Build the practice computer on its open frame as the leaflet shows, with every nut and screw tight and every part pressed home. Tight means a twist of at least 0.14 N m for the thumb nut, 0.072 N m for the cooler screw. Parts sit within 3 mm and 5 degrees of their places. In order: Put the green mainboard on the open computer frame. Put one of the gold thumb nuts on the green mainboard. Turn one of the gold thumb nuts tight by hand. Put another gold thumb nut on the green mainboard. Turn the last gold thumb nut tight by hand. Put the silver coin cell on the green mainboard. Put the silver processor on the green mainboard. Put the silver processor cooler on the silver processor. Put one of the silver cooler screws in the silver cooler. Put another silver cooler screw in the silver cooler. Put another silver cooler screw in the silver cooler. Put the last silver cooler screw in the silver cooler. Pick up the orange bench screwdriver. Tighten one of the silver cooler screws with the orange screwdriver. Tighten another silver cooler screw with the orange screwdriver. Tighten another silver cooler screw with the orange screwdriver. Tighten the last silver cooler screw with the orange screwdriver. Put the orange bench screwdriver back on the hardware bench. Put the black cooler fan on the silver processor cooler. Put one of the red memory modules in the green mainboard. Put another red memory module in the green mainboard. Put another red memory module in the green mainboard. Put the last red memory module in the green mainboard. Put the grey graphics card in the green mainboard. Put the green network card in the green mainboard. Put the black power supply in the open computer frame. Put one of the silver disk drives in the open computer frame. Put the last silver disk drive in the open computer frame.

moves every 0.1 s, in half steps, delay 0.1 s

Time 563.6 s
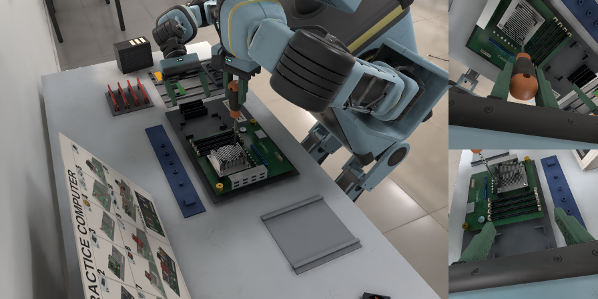C542 R469655472533557425408500460090e472637586 L499635443500600501424499565032e525574370

hold
hold
L503500501
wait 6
L500502500
L498504501
L498506501
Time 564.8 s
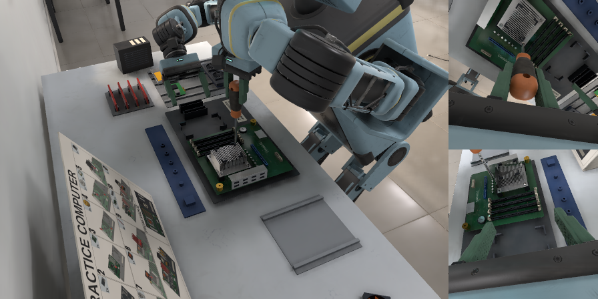C542 R469655472533557425408500460090e472637586 L500635443500600501424499565032e525574370

L500504500
L500504500
L500504500
hold
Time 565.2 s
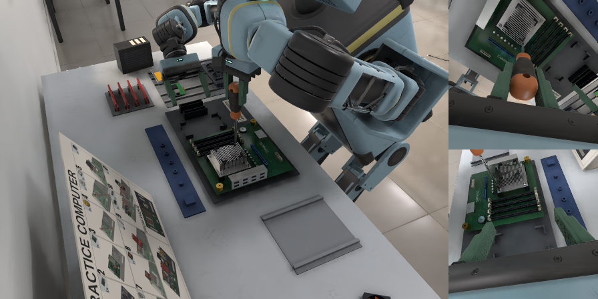C542 R469655472533557425408500460090e472637586 L499636443500600501424499565032e525574370

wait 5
L500506500
hold
L500508500
L500508500500512500500
L500508500500536500500
L500506500500552500500
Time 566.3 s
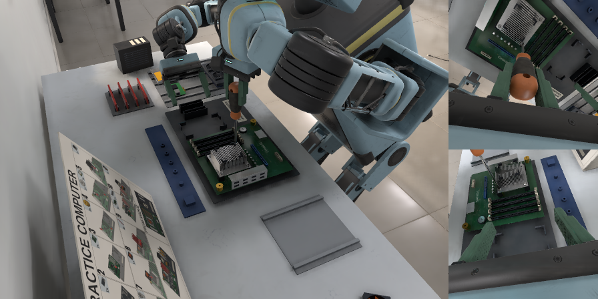C542 R469655472533557425408500460090e472637586 L499636443500600501433499574032e524575370

L498506497502558499500
L498506497502558499500
L500506500500556500500
L501508502498558501500
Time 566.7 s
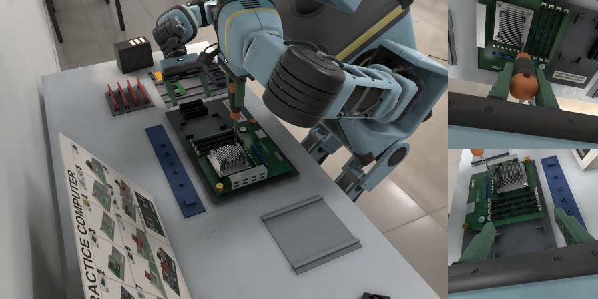C542 R469655472533557425408500460090e472637586 L499636443500600501470499595032e522580368

L500508500500558500500
L500506500500558500500
L500506500500558500500
L500508500500558500500
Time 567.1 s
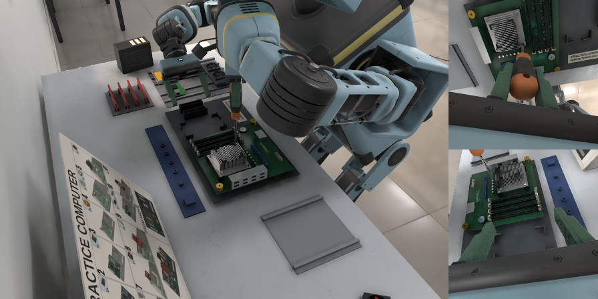C542 R469655472533557425408500460090e472637586 L500636443500600501513499599032e520585368

L500508500500558500500
L500506500500558500500
L500506500500558500500
L500508500500558500500
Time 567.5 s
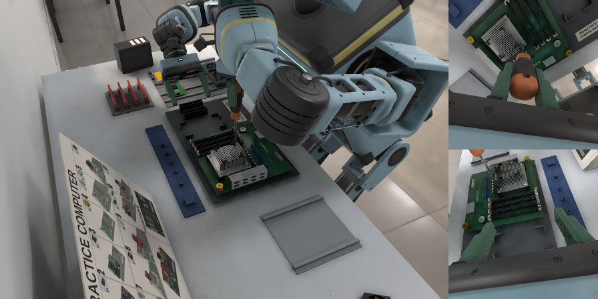C542 R469655472533557425408500460090e472637586 L500636443501600500554500584032e518589368

L500508500500558500500
L500506500500558500500
L498506497502558499500
L498508497502558499500
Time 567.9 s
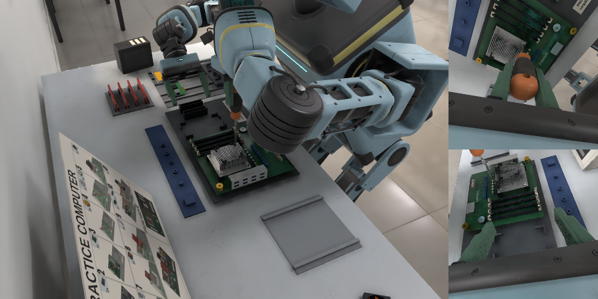C542 R469655472533557425408500460090e472637586 L500636443501600500584499554032e516593368

L500508500500558500500
L501506502498558501500
L500506500500558500500
L500508500500558500500
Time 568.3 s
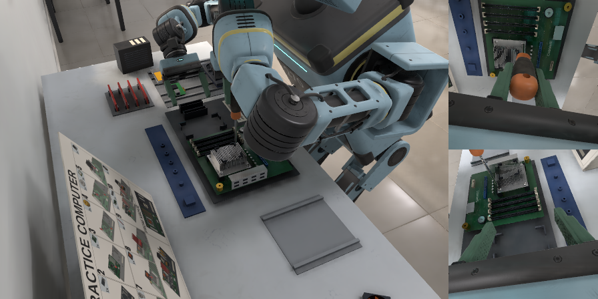C542 R469655472533557425408500460090e472637586 L500636443501600500599499513032e515597369

L500508500500558500500
L500508500500558500500
L500506500500558500500
L500506500500558500500
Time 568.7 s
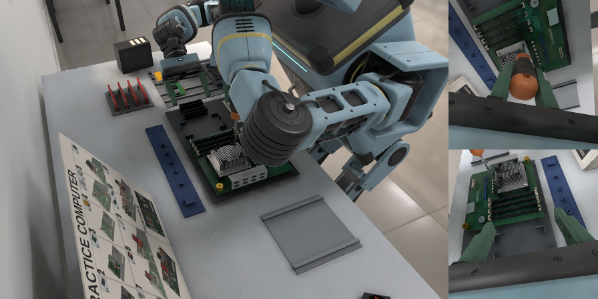C542 R469655472533557425408500460090e472637586 L500636443500600500595500470032e513601369

L500508500500558500500
L500508500500558500500
L500506500500558500500
L500506500500558500500
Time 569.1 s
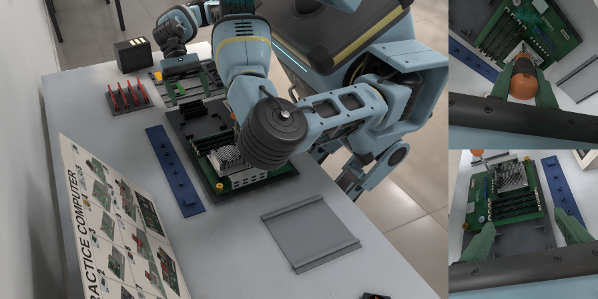C542 R469655472533557425408500460090e472637586 L500636443500600499574500433032e512604370

L500508500500558500500
L500508500500558500500
L500506500500556500500
L500506500500556500500
